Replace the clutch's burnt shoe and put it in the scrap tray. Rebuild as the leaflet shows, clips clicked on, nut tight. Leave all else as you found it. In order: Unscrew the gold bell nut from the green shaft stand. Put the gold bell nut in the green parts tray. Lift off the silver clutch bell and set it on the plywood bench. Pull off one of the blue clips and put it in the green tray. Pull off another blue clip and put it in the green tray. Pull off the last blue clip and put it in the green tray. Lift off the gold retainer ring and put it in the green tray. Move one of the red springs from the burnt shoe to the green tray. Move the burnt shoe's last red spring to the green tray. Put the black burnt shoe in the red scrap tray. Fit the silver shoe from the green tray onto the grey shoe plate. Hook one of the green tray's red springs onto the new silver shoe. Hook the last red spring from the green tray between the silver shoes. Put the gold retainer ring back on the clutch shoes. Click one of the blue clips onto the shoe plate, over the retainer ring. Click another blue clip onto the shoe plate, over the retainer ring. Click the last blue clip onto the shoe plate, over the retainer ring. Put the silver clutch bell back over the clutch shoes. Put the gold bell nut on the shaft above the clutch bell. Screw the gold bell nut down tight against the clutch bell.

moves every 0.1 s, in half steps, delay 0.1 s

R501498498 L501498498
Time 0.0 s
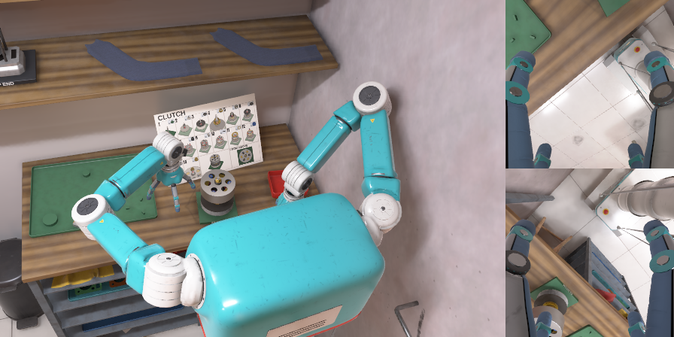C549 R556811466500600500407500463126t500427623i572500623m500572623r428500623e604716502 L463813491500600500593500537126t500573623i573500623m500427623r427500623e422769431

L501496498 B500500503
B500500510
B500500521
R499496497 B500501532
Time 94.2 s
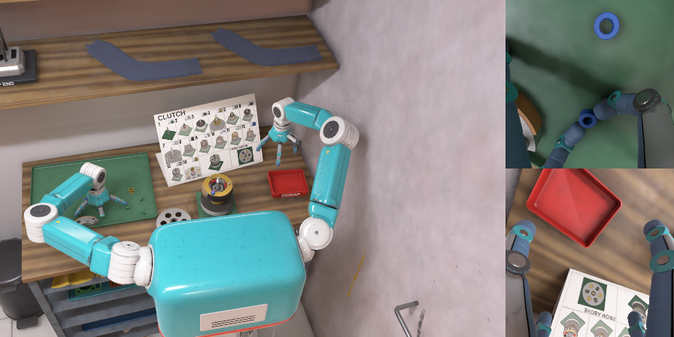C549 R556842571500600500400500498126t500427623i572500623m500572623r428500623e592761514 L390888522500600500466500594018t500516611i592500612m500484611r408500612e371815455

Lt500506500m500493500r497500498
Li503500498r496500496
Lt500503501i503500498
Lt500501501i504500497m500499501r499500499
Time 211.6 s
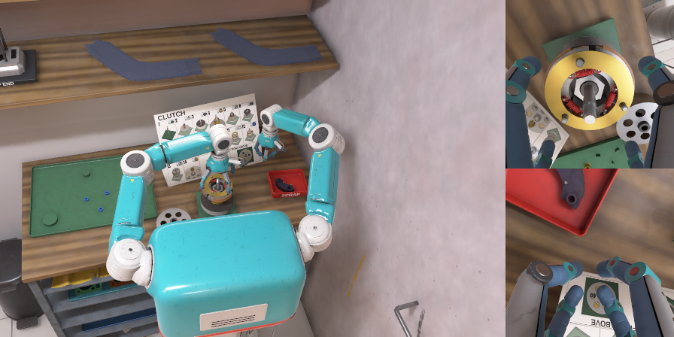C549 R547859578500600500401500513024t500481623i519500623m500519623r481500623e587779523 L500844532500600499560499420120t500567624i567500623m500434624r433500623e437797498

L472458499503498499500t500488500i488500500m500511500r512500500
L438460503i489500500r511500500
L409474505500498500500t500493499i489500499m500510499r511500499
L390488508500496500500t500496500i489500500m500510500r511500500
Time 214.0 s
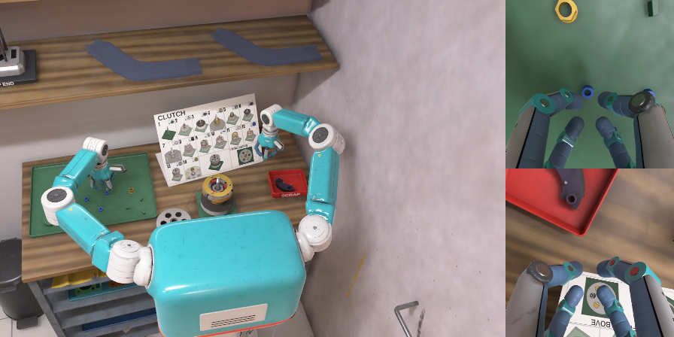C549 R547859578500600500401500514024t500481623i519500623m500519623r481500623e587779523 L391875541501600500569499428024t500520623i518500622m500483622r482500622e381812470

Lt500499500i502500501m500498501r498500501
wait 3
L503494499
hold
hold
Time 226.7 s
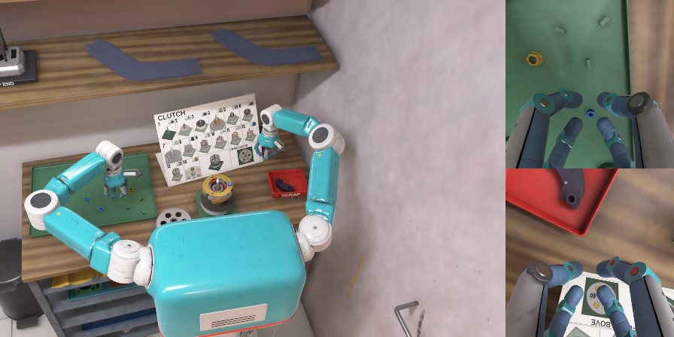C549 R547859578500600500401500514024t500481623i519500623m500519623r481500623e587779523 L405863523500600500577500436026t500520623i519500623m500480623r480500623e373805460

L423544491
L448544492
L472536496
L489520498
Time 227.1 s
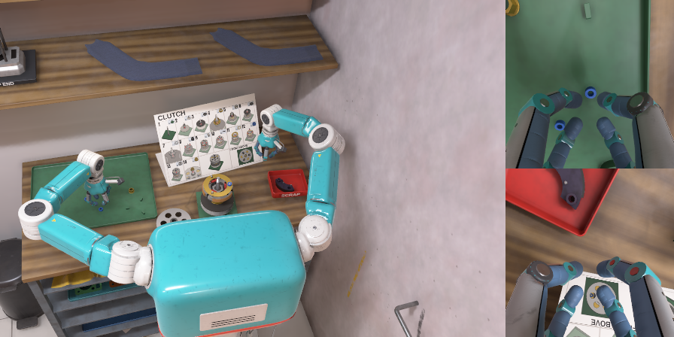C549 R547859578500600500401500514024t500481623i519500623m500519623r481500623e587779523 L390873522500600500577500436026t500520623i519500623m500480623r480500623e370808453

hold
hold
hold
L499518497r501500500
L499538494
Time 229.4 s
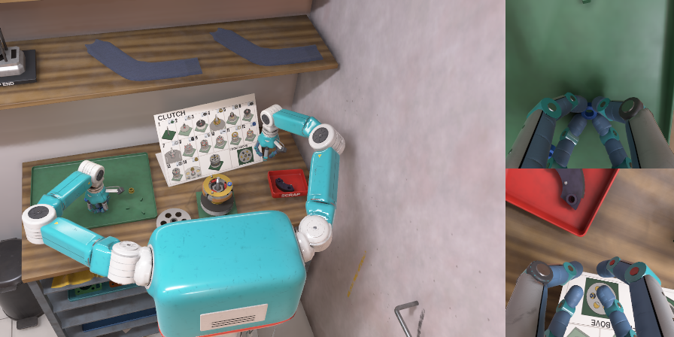C549 R547859578500600500401500513024t500481623i519500623m500519623r481500623e587779523 L389885522500600500577500436012t500512623i513500623m500487623r488500623e370814454

Lt500485491
L499492497
L499484497
L500474500
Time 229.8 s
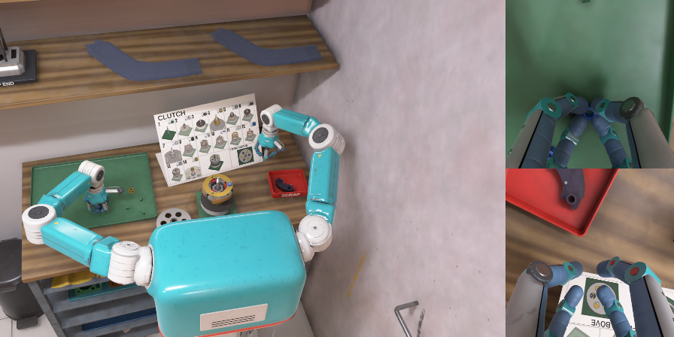C549 R547859578500600500401500513024t500481623i519500623m500519623r481500623e587779523 L389885521500600500577500436010t500511622i512500622m500488622r488500622e370814454

L501468498
L501460498
L501456498
L501470498
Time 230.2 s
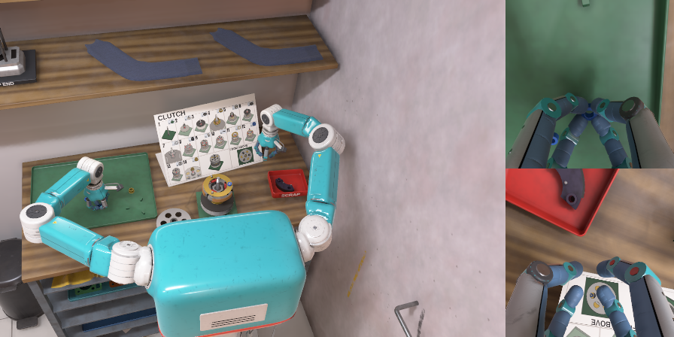C549 R547859578500600500401500514024t500481623i519500623m500519623r481500623e587779523 L389879521500600500577500436010t500511622i512500622m500488622r488500622e370811453

hold
hold
hold
L513478501
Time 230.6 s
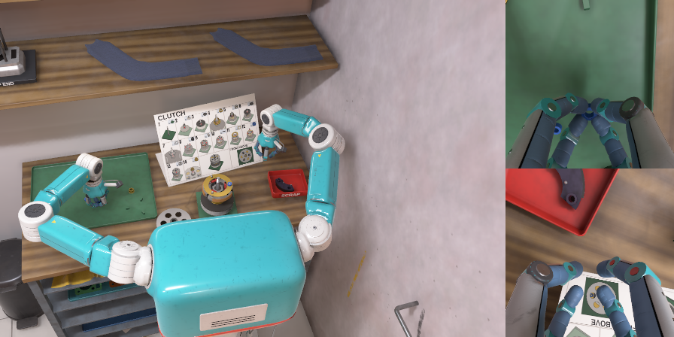C549 R547859578500600500401500514024t500481623i519500623m500519623r481500623e587779523 L389876521500600500577500436010t500511622i512500622m500488622r488500622e370810453

L530460505500498500500
L556452510500494500500
L577452514500488500500
L592452516500486500500
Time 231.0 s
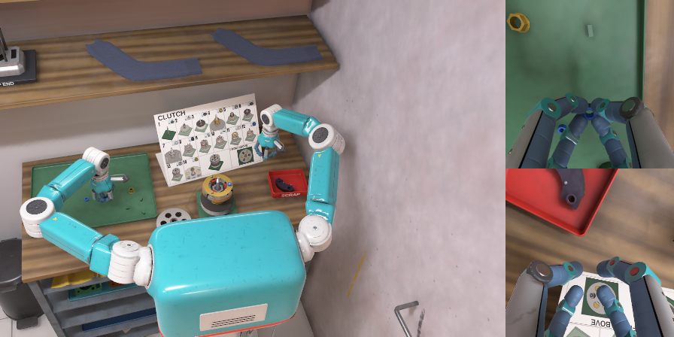C549 R547859578500600500401500514024t500481623i519500623m500519623r481500623e587779523 L398868523500600500579500438010t500511622i512500622m500488622r488500622e371808455

L597454515500486500500
L599456516500484500500
L601456517500484500500
L601456517500486500500
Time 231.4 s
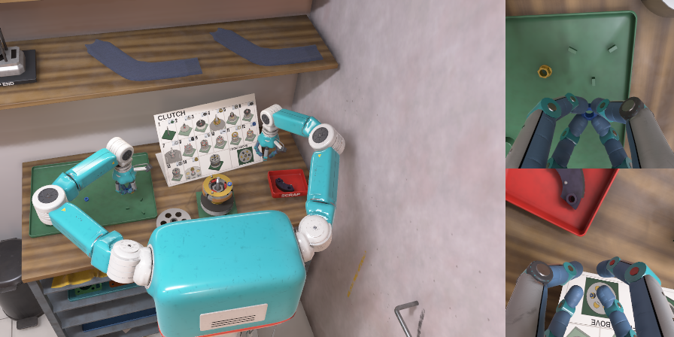C549 R547859578500600500401500514024t500481623i519500623m500519623r481500623e587779523 L419859527500600500585500448010t500511622i512500622m500488622r488500622e377806466

L601456517500486500500
L600456519500484500500
L599456516500484500500
L599456516500486500500
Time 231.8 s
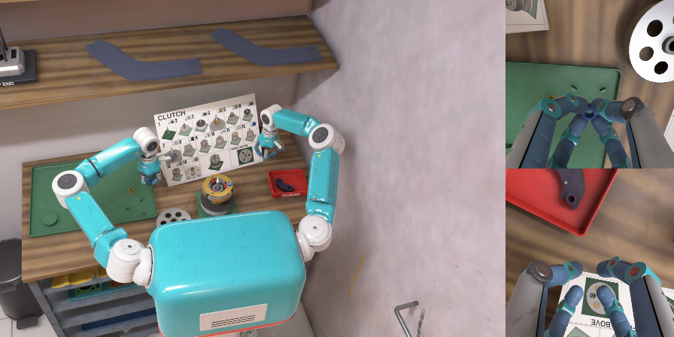C549 R547859578500600500401500514024t500481623i519500623m500519623r481500623e587779523 L441850532500600500591500458010t500511622i512500622m500488622r488500622e389804479

L601456517500486500500
L601458517501486498500
L601462517501486498500
L602474518502484501500
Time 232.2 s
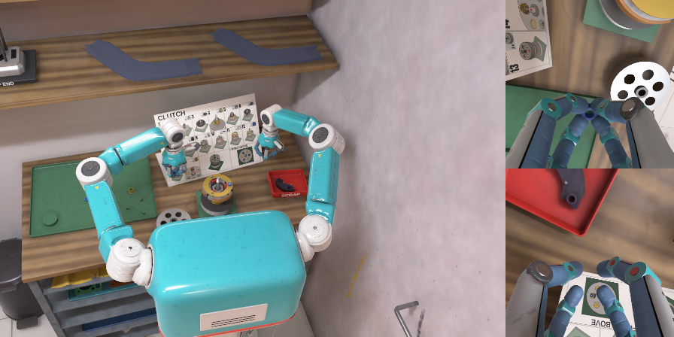C549 R547859578500600500401500514024t500481623i519500623m500519623r481500623e587779523 L463841536500600500595500468010t500511622i512500622m500488622r488500622e405799490

L605486518502484501500
L601492517500486500500
L590496515500488500500
L569496511503492499500
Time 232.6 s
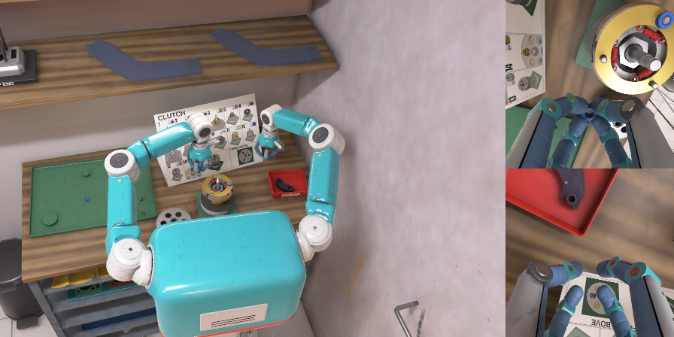C549 R547859578500600500401500514024t500481623i519500623m500519623r481500623e587779523 L485838540500600499598500478010t500511622i512500622m500488622r488500622e425796497

L548496507503494499500
L525498502
hold
hold
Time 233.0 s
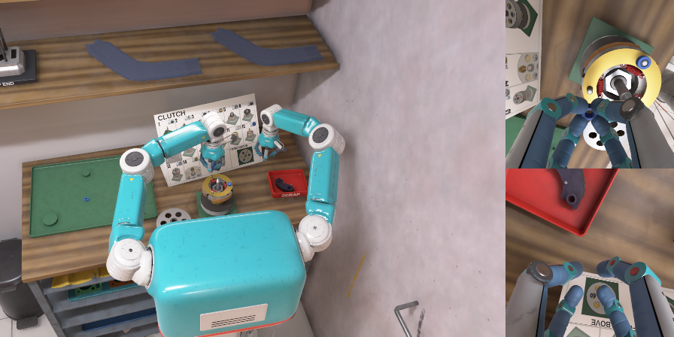C549 R547859578500600500401500514024t500481623i519500623m500519623r481500623e587779523 L494839541500600500598500482010t500511622i512500622m500488622r488500622e437795498

hold
hold
L501514498
L503530499
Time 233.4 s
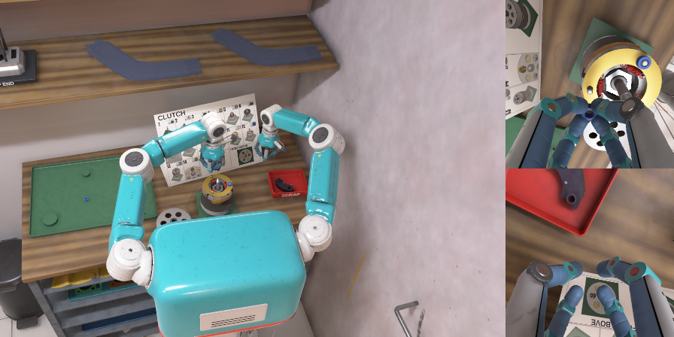C549 R547859578500600500401500514024t500481623i519500623m500519623r481500623e587779523 L494839541500600500598500482010t500511622i512500622m500488622r488500622e436795498

L501534498
L501532498
L502522497
L499512497
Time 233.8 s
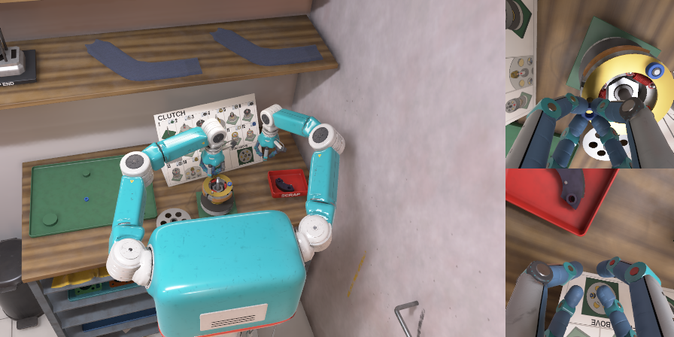C549 R547859578500600500401500514024t500481623i519500623m500519623r481500623e587779523 L494847541500600500598500482010t500511622i512500622m500488622r488500622e436799498

L499508497
L499508497
L501504498
hold
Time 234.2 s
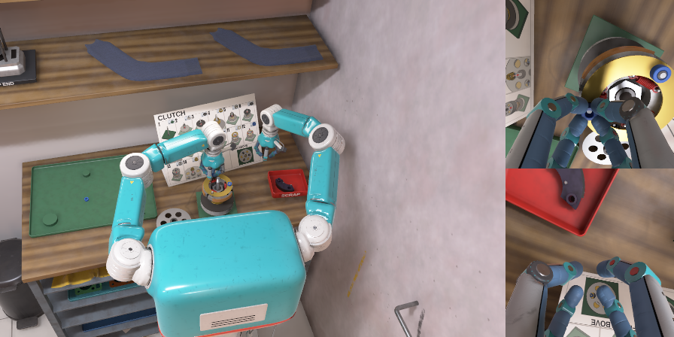C549 R547859578500600500401500513024t500481623i519500623m500519623r481500623e587779523 L494849541500600500598500482010t500511622i512500622m500488622r488500622e436801498

hold
L501498498
L501502498
L501504498
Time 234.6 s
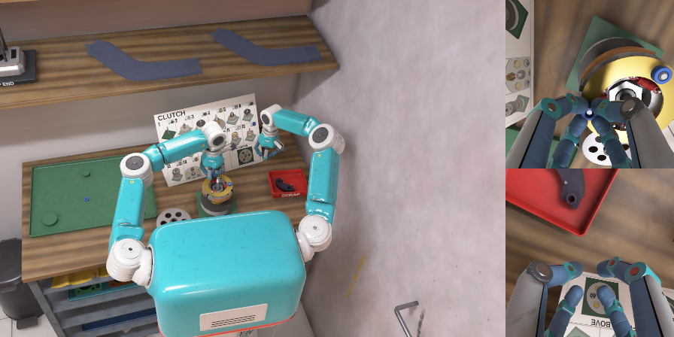C549 R547859578500600500401500514024t500481623i519500623m500519623r481500623e587779523 L494849541500600500598500482010t500511622i512500622m500488622r488500622e436801498

L501504498
L501504498
L499504497
L499504497
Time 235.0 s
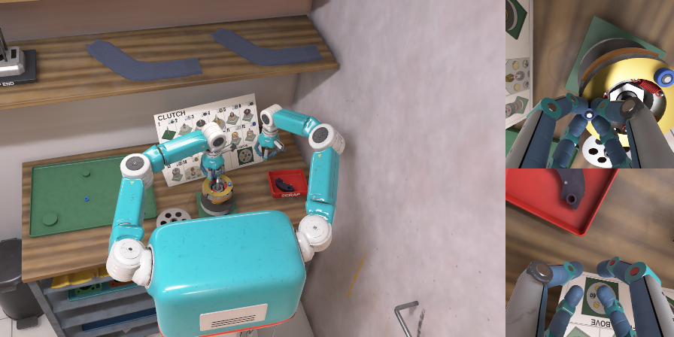C549 R547858578500600500401500514024t500481623i519500623m500519623r481500623e587779523 L494850541500600500598500482010t500511622i512500622m500488622r488500622e436801498

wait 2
L501500498
L501496498
L501494498
L501492498
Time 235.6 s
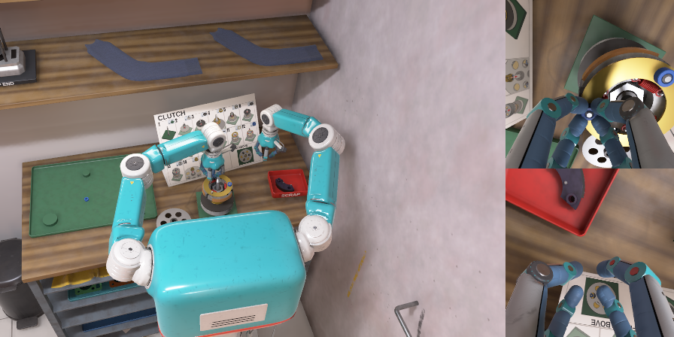C549 R547859578500600500401500514024t500481623i519500623m500519623r481500623e587779523 L494850541500600500598500482010t500511622i512500622m500488622r488500622e436802498

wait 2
Lt500489494i483500490m500517491r517500490
L499496497t500496498i494500497m500506497r506500497
Lt500501500i501500500m500499500r499500500
L501494498t500502500i502500500m500498500r498500500
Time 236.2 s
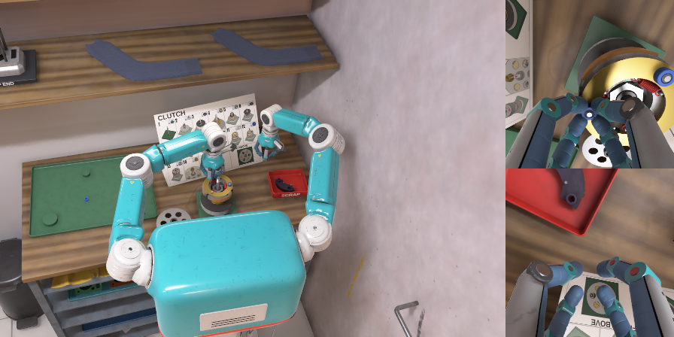C549 R547859578500600500401500513024t500481623i519500623m500519623r481500623e587779523 L494850541500600500598500482011t500512623i512500623m500487623r488500623e436801498

L501486498t500503500i503500500m500497500r497500500
L499478497t500504499i503500499m500497499r497500499
L497470498i503500500r497500500
L494462498t500503500i503500500m500497500r497500500
